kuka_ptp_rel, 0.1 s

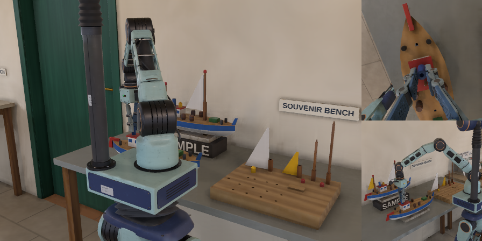R joints -50 41 -1 81 1 58 -41, 402 438 139, 0 0 -100, 100 0 0, 18. Torso joints 445. Base. Camera -812 -680 609, 79 55 -26, 57 -82 -1

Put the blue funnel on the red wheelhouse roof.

PTP_REL {A1 -0.01, A2 -0.09, A3 0.00, A4 0.12, A5 0.00, A6 -0.05, A7 0.00}
GRIP(33.7)
